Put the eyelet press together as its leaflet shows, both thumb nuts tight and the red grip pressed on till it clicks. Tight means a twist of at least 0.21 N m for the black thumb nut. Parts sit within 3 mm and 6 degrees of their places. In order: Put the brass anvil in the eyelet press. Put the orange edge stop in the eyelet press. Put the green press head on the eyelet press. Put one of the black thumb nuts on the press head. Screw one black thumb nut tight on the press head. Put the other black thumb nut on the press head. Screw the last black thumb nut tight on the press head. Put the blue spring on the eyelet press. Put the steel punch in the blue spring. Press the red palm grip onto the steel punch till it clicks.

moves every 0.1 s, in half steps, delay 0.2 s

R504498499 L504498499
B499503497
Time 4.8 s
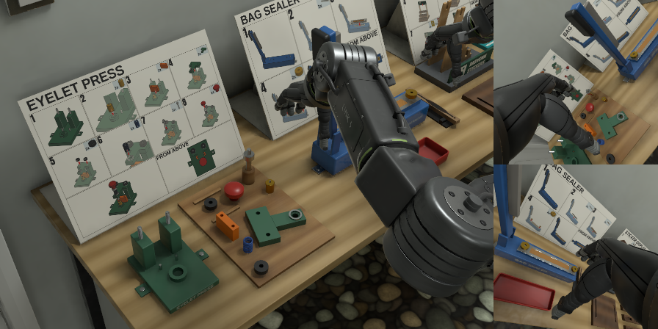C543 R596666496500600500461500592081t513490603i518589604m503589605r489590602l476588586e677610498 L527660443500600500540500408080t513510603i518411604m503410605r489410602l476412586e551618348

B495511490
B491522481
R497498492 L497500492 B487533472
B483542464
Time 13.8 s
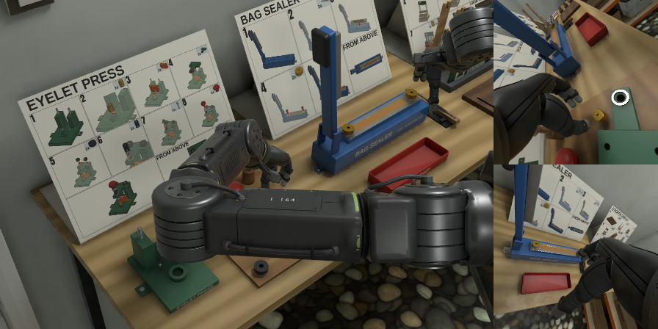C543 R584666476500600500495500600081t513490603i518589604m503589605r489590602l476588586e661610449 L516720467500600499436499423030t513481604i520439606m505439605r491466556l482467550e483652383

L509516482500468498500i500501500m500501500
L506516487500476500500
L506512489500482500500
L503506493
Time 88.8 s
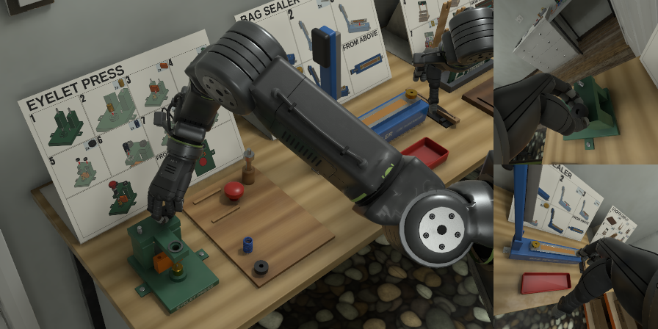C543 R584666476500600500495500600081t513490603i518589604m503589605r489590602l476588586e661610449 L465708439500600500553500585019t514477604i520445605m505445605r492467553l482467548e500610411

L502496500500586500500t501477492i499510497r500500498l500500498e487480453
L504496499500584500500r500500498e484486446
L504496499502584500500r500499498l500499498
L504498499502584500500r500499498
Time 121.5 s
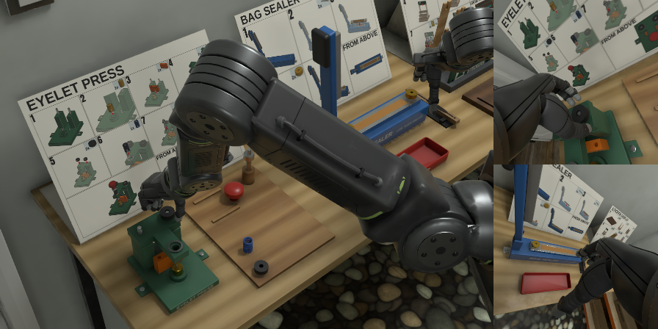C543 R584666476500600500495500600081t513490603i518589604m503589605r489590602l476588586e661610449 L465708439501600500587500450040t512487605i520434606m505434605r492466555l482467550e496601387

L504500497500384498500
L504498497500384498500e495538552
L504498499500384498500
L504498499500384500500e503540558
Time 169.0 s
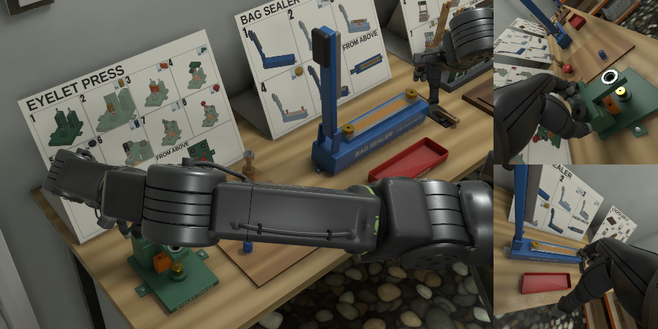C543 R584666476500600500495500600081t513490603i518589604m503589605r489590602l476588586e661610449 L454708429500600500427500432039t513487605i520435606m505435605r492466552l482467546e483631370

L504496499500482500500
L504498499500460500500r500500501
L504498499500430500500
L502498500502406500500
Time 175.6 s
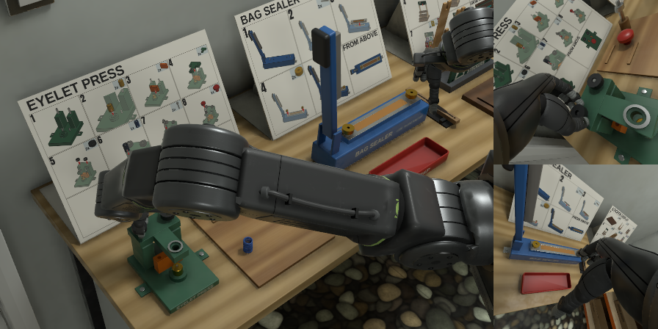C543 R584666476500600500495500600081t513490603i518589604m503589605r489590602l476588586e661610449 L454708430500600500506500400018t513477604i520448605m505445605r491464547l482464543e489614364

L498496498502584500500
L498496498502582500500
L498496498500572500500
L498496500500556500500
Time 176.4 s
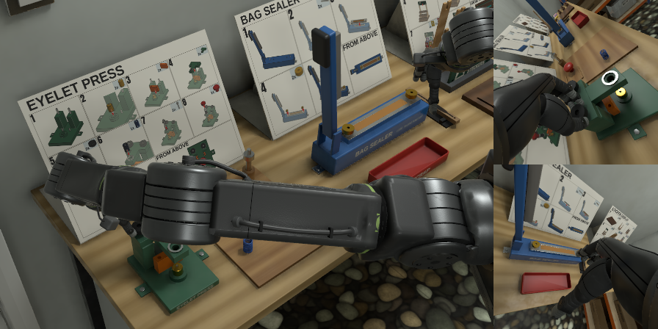C543 R584666476500600500495500600081t513490603i518589604m503589605r489590602l476588586e661610449 L454708429500600499428500431018t513477604i520448605m505445605r491464547l482464543e483631370

hold
Lt499489497i499505498m500505498
Lt501500500i500501500m500501500
Lt500501500i500499500m500499500
Lt500501500i500499500m500498500
Lt499501500i500498500m500498500
Lt499502500i500497500m500497500
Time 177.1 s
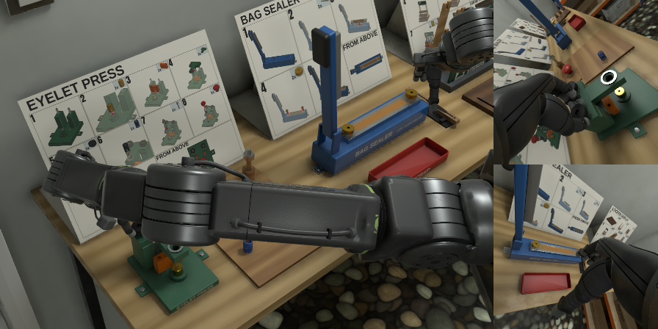C543 R584666476500600500495500600081t513490603i518589604m503589605r489590602l476588586e661610449 L454708429500600500426500432021t514479604i521446606m505443605r491464547l482464543e483631371

Lt499508500i500489500m500492500r500501503l500501503
Li500487499m500493500
Lt500505500i499492500r500502506l500501503
Lt500502500i499498500r500500503l501502504
Lm501500500r500500503l500501503
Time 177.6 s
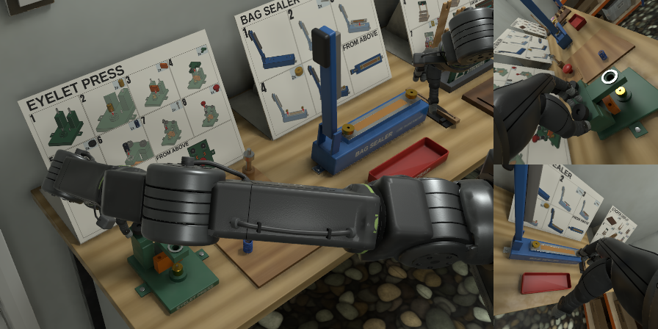C543 R584666476500600500495500600081t513490603i518589604m503589605r489590602l476588586e661610449 L454708429500600500427500432035t513485605i521436606m505436605r491465549l482465545e483631371

Lr500500502
L502498498500490500500i500501500l500500501
L502500500500472502500r500500502l501500501
L504500499500444502500
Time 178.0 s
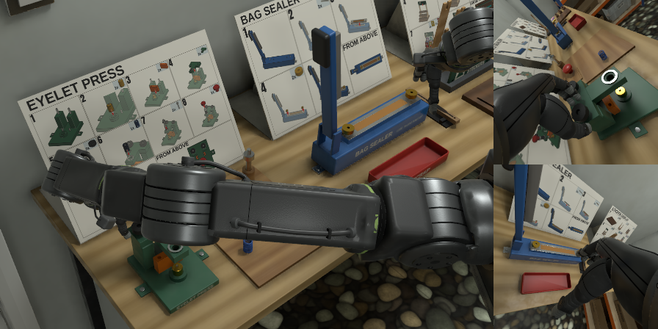C543 R584666476500600500495500600081t513490603i518589604m503589605r489590602l476588586e661610449 L454708429500600500427500432039t513487604i520434606m505435605r491465553l482467548e483631371

L504498499500418500500r500500501l500500501
L504496497502396500500r500501501
L502496498502386500500
L502498498500382500500
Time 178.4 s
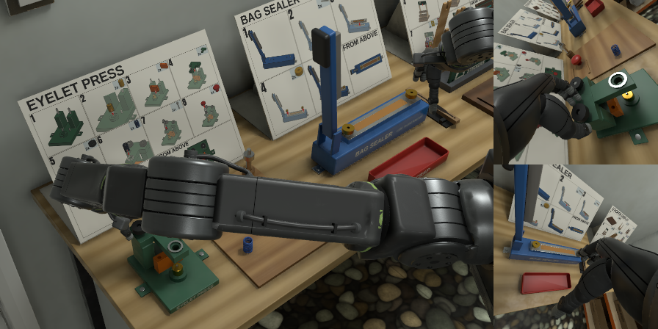C543 R584666476500600500495500600081t513490603i518589604m503589605r489590602l476588586e661610449 L454708430500600499447499415039t513487605i520435606m506435605r491465555l482467549e485625368

L502498498500382500500
L502496498500382502500
L502496500500382502500
L502498498500382502500
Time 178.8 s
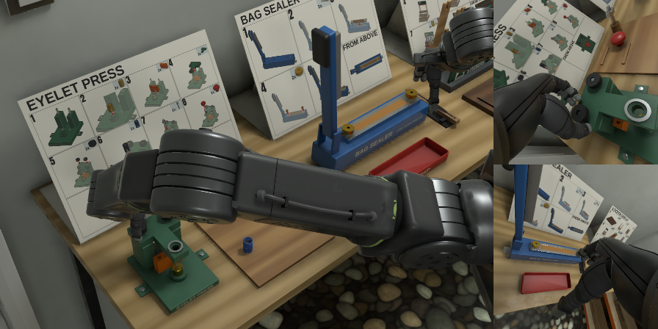C543 R584666476500600500495500600081t513490603i518589604m503589605r489590602l476588586e661610449 L454708430500600499512499401039t513487605i520435606m506435605r491466556l482467550e489614365

L502498498500382502500e527456595
L502500498500382502500
L502500498500382500500
L502500498500382500500
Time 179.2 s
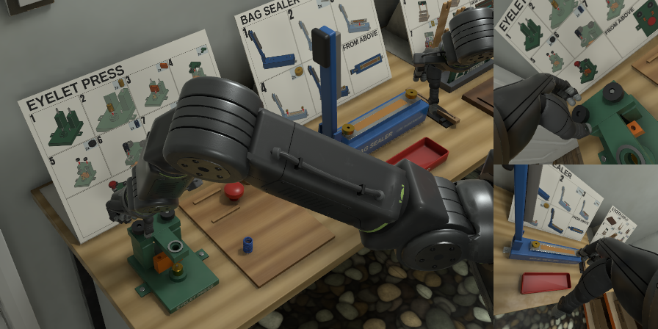C543 R584666476500600500495500600081t513490603i518589604m503589605r489590602l476588586e661610449 L453708430500600500573500431039t513487605i520435606m506435605r491466556l482467550e493604375

L502498498500384500500e516506587
L504498499500384500500
L506500497500382500500
L506500497500382498500
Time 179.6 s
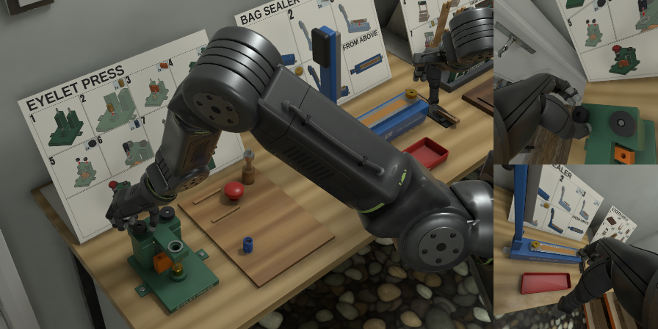C543 R584666476500600500495500600081t513490603i518589604m503589605r489590602l476588586e661610449 L453708430500600501600500494039t513487605i520435606m506435605r491466556l482467550e498601392

L506500497500382498500
L504498499500382498500e487552543
L504498497500382498500e496550554
L504498499500394500500e507542562
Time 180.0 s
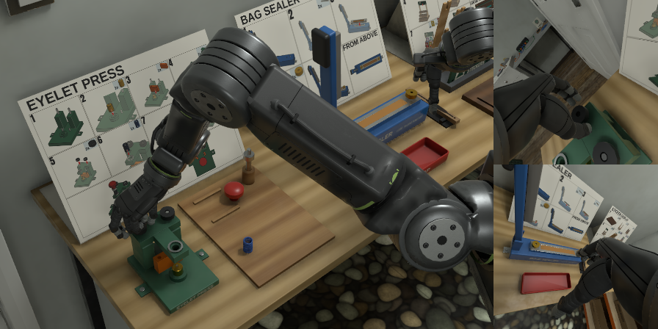C543 R584666476500600500495500600081t513490603i518589604m503589605r489590602l476588586e661610449 L453708429499600500581501559039t513487605i520435606m506435605r491466556l482467550e496607399

L504498499500412500500e508536553
L504498501502440500500
L504498499502468500500e504516522
hold
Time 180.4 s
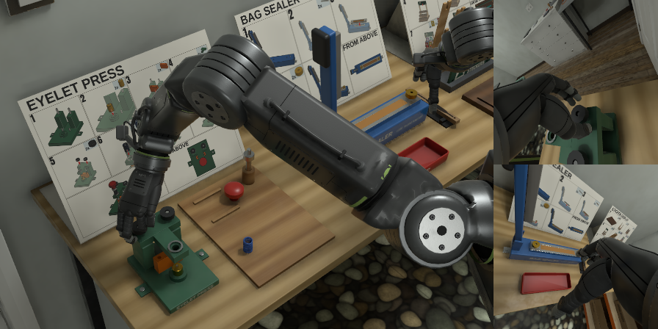C543 R584666476500600500495500600081t513490603i518589604m503589605r489590602l476588586e661610449 L453708429500600499530501595039t513487605i520435606m506435605r491466556l482467550e496614408

L502496498500496500500
Lt500495500i500506500m500505500
hold
Lt500495500i500506500m500505500
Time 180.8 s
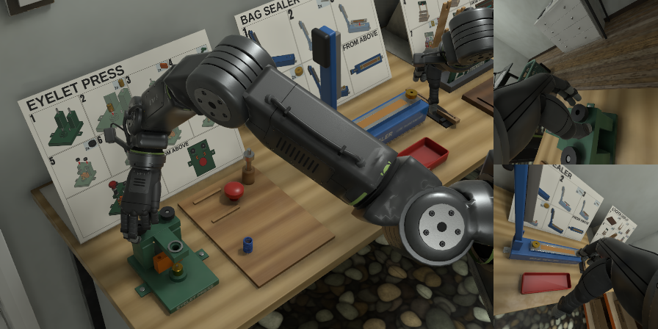C543 R584666476500600500495500600081t513490603i518589604m503589605r489590602l476588586e661610449 L453708429500600500516500599039t513487605i520435606m506435605r491466556l482467550e497615410

Lt500496500i500506500m500505500
Lt500496500i500506500m500505500
L504498497t500496500i500506500m500505500
Lt500495500i500506500
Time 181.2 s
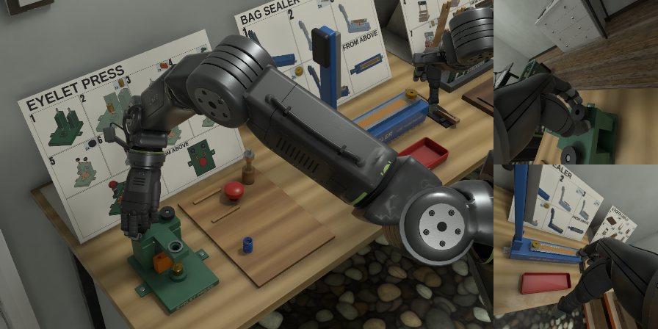C543 R584666476500600500495500600081t513490603i518589604m503589605r489590602l476588586e661610449 L453708430500600500516500599027t513482605i520442606m506441605r491466556l482467550e497616410

Lt500498500i500501500m500500499
L502498500500508500500t500492498i499505498m499505498r500500499
L502500500500522500500t501484495i498509497m499509497r500500497l501500498
L502498500500542500500t502478492i498513495m499512495
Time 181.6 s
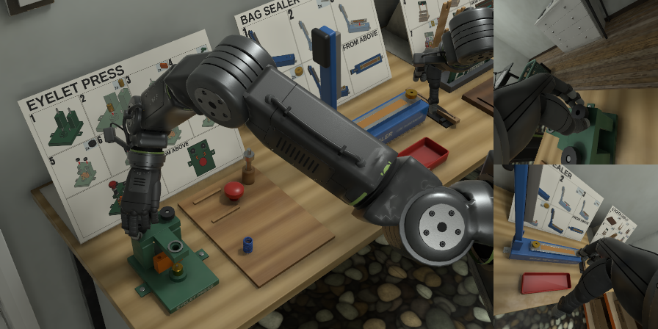C543 R584666476500600500495500600081t513490603i518589604m503589605r489590602l476588586e661610449 L453708429500600500516500599021t513479605i520446606m506443605r491466556l482467550e497616410

L504498499500562500500m500511496
L504498497500576500500t501479493i498513496m500512496r500500498l500500498
L504498497500582500500r500500498
L504498497500584500500t500479493r500500498l500500498e507464472
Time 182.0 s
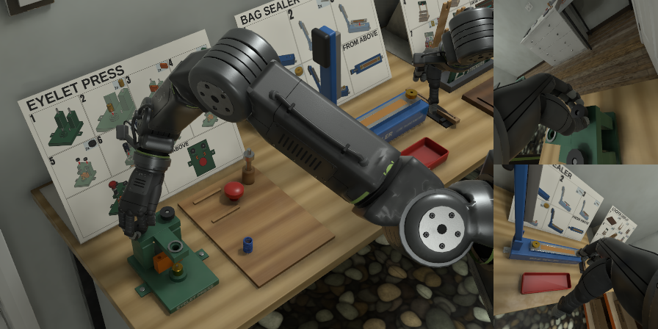C543 R584666476500600500495500600081t513490603i518589604m503589605r489590602l476588586e661610449 L453708430500600499541500591018t514477604i520447605m505445605r491466553l482467548e498613410

L504498499500586500500
L504498497500586500500t500478492r500500498l501499498e491476451
L504498497500586500500
L504500497500586500500
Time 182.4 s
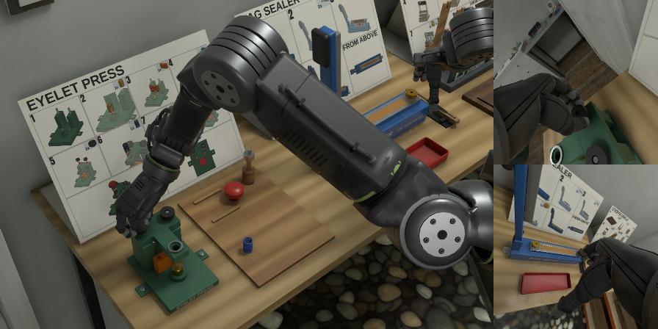C543 R584666476500600500495500600081t513490603i518589604m503589605r489590602l476588586e661610449 L453708430500600499580501561018t514478604i520448606m505446605r491467551l482467546e500606406

L504498497500586500500m500510496r500499498l500500498
L506500497500586500500
L506500497500586500500
L505500495500586498500
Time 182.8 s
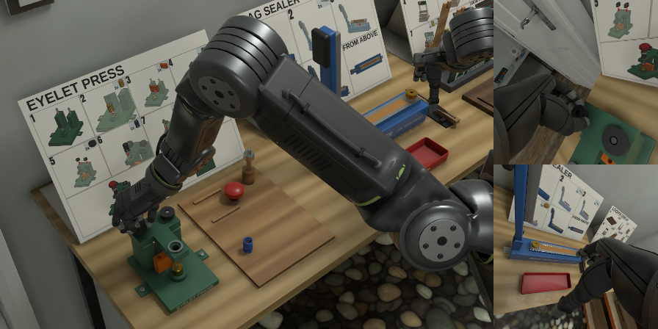C543 R584666476500600500495500600081t513490603i518589604m503589605r489590602l476588586e661610449 L453708430499600499599501514018t514478604i520448606m505446605r492466549l482466544e499602398

L503498495500586498500
L503500495500586500500
L503500495502586500500t499478493r500499499l500499500
L503500495502586500500
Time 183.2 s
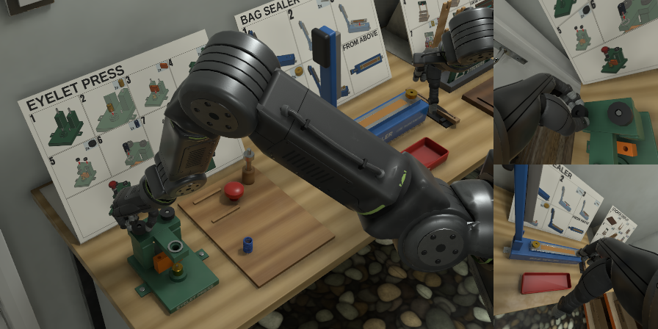C543 R584666476500600500495500600081t513490603i518589604m503589605r489590602l476588586e661610449 L454708430500600499593500465017t514478604i520448606m506446605r492466548l482466543e497601388

L501498496500586500500
L501498496500586500500
L501498496500586500500
L499498496500586502500
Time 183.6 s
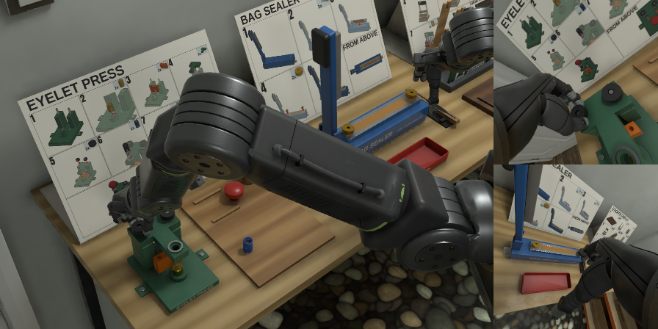C543 R584666476500600500495500600081t513490603i518589604m503589605r489590602l476588586e661610449 L454708430500600500564500424018t513477604i520448606m506445606r492465547l482465543e493605374

L499498496500586502500
L499498496500586500500e479556475
L499500496500586500500
L497498496500586500500
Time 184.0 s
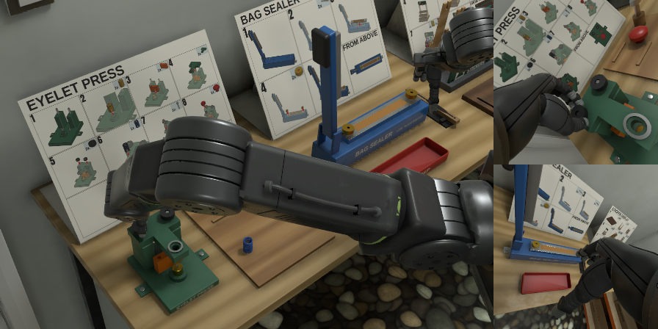C543 R584666476500600500495500600081t513490603i518589604m503589605r489590602l476588586e661610449 L454708430500600500519500402018t512478605i520448606m506445606r492465547l482465543e490611365

L497498496500586500500
L498498498500586500500
L498498498500586500500
L498498498500578500500
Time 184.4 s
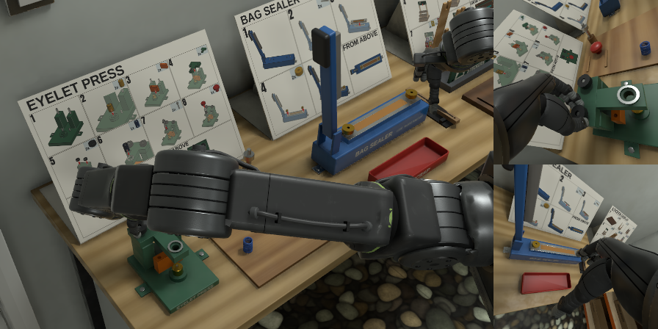C543 R584666476500600500495500600081t513490603i518589604m503589605r489590602l476588586e661610449 L454708429500600499469499405017t512478605i520449606m506445605r492465547l482465543e487621364

L498498498500564500500
L500498498500544500500
hold
hold
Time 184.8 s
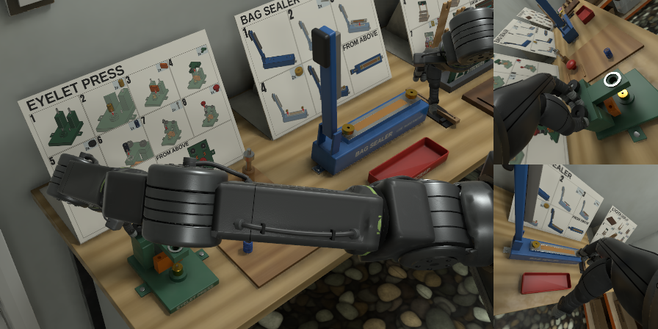C543 R584666476500600500495500600081t513490603i518589604m503589605r489590602l476588586e661610449 L454708429500600499431499427017t513478605i520449606m506446605r492465547l482465543e484629369

L500498500
Lt500478492i499510496m499511495r500499500
hold
Lt500483495i499508498m499508497
Lt500494498i499503499m500503499
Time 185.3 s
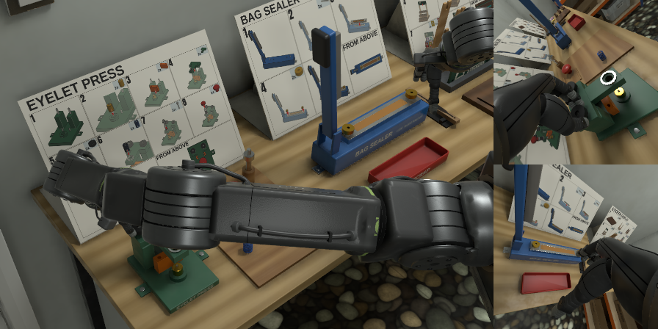C543 R584666476500600500495500600081t513490603i518589604m503589605r489590602l476588586e661610449 L454708429500600499426499432017t513477604i521449605m505445605r492464547l482465543e483632370

Lt500501500i499500500m501500500r500501500
Lt500502500i499499500m501499500
Lt500502500i499498500m500498500
Lt499502500i499498500m500498500
Lt499505500i500493500m500495500r500500501l500501501
Lt499508500i500487499m500491500r500501503
Lt500505500m499493500l500502504
Li500494500r500501506
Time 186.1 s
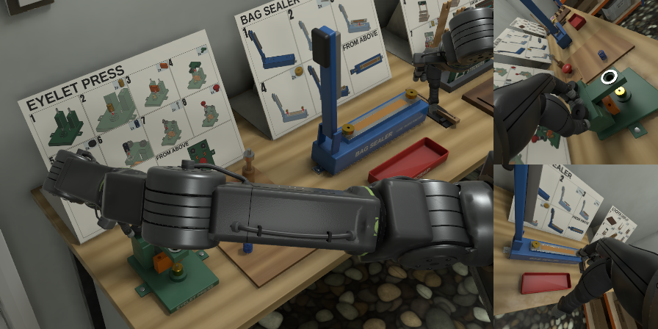C543 R584666476500600500495500600081t513490603i518589604m503589605r489590602l476588586e661610449 L454708429500600499427500432026t513482605i519444606m506442606r492465547l482465543e483632370

hold
Li500501500l501500504
L502498498502498500500r500500502
L502498500502482500500i500501500l500500502
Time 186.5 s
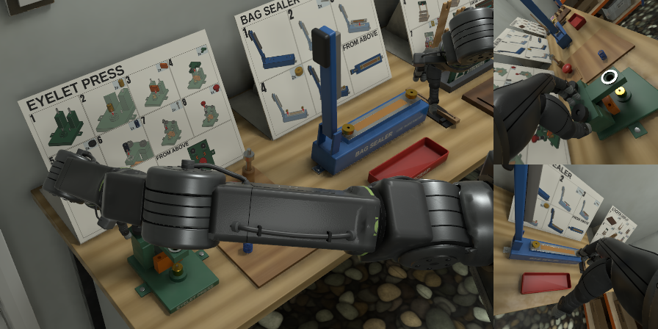C543 R584666476500600500495500600081t513490603i518589604m503589605r489590602l476588586e662610449 L454708429500600499427500432039t513487605i520433606m505435606r492466553l482467547e483632370

L502498500500460500500l500500501
L502498500500430500500
L502496500500406502500
L502496498500390502500
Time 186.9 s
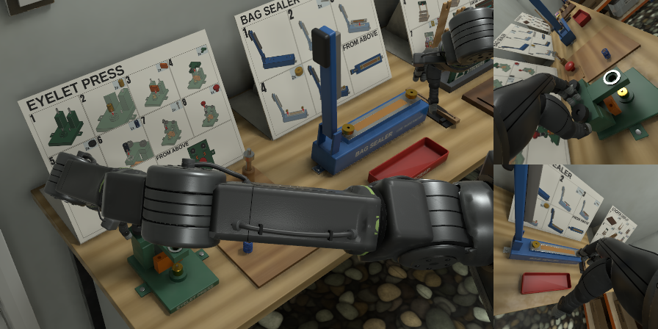C543 R584666476500600500495500600081t513490603i518589604m503589605r489590602l476588586e662610449 L454708430500600500433500426039t513487605i520435605m505435606r492466555l482467550e484630369

L504496497500384500500
L501496496502382500500
L502498498502380500500
L502498498500382502500
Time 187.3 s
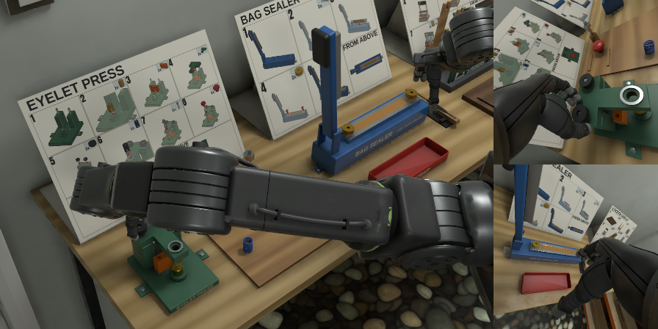C543 R584666476500600500495500600081t513490603i518589604m503589605r489590602l476588586e662610449 L454708430500600499485499401039t513487605i520435606m505435606r492466555l482467550e487618364

L502498498500382502500
L502498498500382502500
L502498498500382502500e530454610
L501498496498382500500
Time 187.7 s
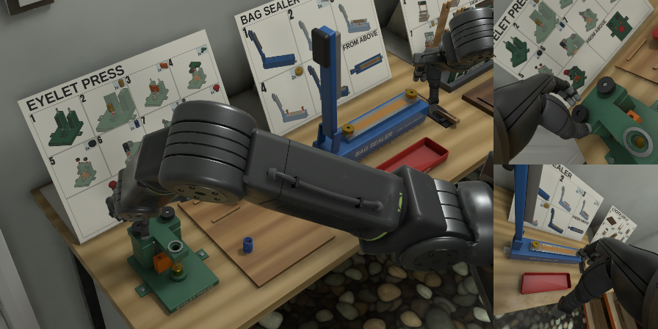C543 R584666476500600500495500600081t513490603i518589604m503589605r489590602l476588586e661610449 L454708430500600500552500415039t513487605i520435606m505435606r492466555l482467550e492608370

L502500498498382500500
L502500500500384502500e525498601
L502502500500384502500e498522555
L504502497500382500500
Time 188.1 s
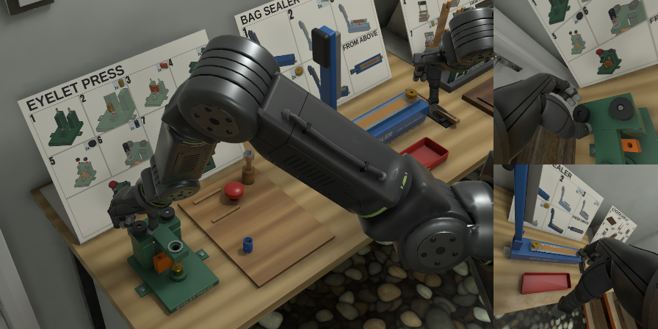C543 R584666476500600500495500600081t513490603i518589604m503589605r489590602l476588586e661610449 L453708430500600500595500468039t513487605i520435606m505435606r492466555l482467550e498600388

L505502495500382498500
L508500497500382498500
L506500499500382498500e487550541
L506500499500382498500e490552545
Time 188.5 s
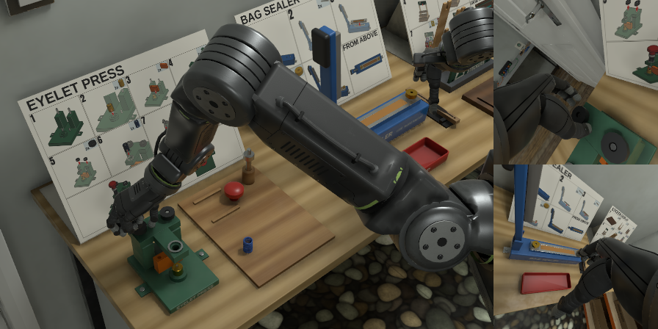C543 R584666476500600500495500600081t513490603i518589604m503589605r489590602l476588586e661610449 L453708430499600500593501536039t513487605i520435606m505435606r492466555l482467550e497604397

L504498499500386498500e500548557
L504498499502402500500e511538559
L502498500502424500500e516528556
L502498502502454500500
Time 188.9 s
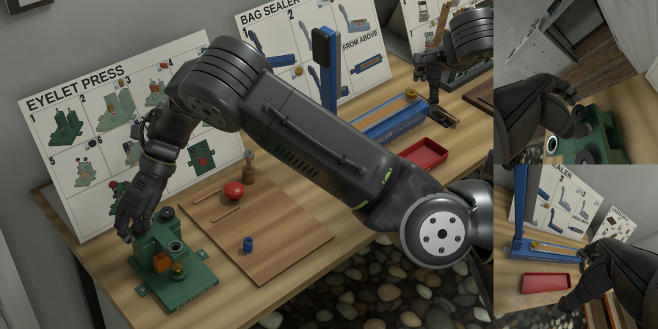C543 R584666476500600500495500600081t513490603i518589604m503589605r489590602l476588586e661610449 L453708429500600499549501587039t513487605i520435606m505435606r492466555l482467550e495612404

hold
hold
Lt500497500i500503500m500504500
Lt500495500i500505500m500506500
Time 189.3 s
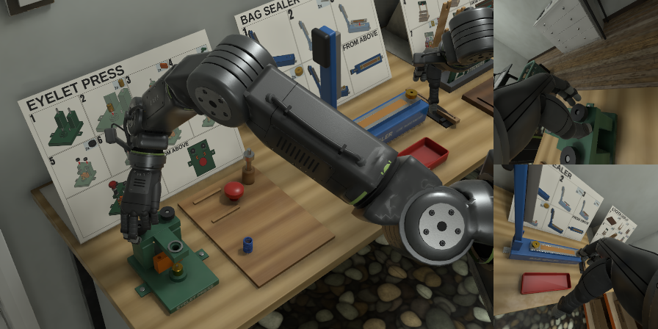C543 R584666476500600500495500600081t513490603i518589604m503589605r489590602l476588586e661610449 L453708430500600500516500599039t513487605i520435606m505435606r492466555l482467550e497616411

Lt500495500i500505500
Lt500495500i500506500m500506500
Lt500496500i500506500m500506500
L504496497t500496500i500506500m500506500
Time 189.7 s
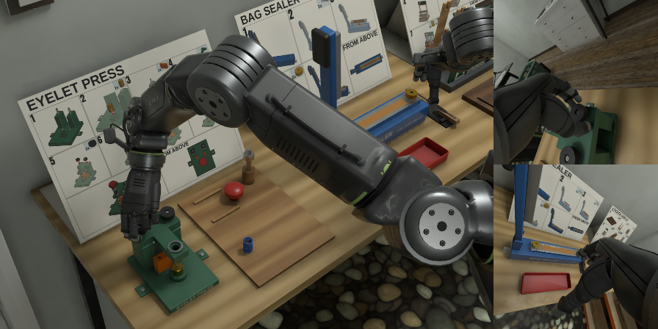C543 R584666476500600500495500600081t513490603i518589604m503589605r489590602l476588586e661610449 L453708430500600500516500599030t513483605i520439606m505440606r492466555l482467550e497616411

Lt500495500i500506500m500501500
Lt500499500i500506500m500500499
Lt500495499i500503499m500505498
Lt501487497i499506498m500509497r500500498l500500498
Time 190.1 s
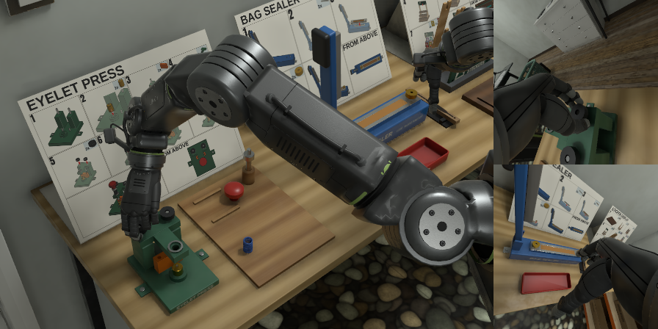C543 R584666476500600500495500600081t513490603i518589604m503589605r489590602l476588586e661610449 L453708429500600500516500599022t513479605i520445606m505443606r492466555l482467550e497616411

L502498500500502500500t501483495i499508497m500511497
L502498500500514500500r500500497l501500498
L502498500500530500500t500484495i499509497l501500498
L502498500500552502500m499511496r500500498
L502498500500570500500t501482494i498510496m499512495r500500498l500500498e518464497
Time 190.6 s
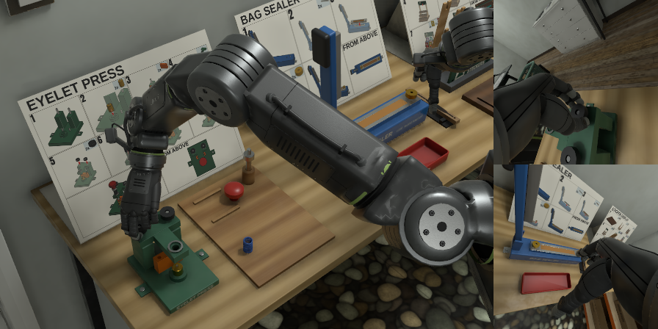C543 R584666476500600500495500600081t513490603i518589604m503589605r489590602l476588586e661610449 L453708430500600500520500598019t513477604i520446606m505445606r492466553l482467548e497615411

L504498499500580500500t501480494i498510497m499513495r500500498l500500498e511462484
L504496499500584500500t502478492i498511496m500513494r500500498e505464471
L504496497500586500500r500500498l500500498e496470456
L504496499500586500500t501477492r500499498l500499498e493474450
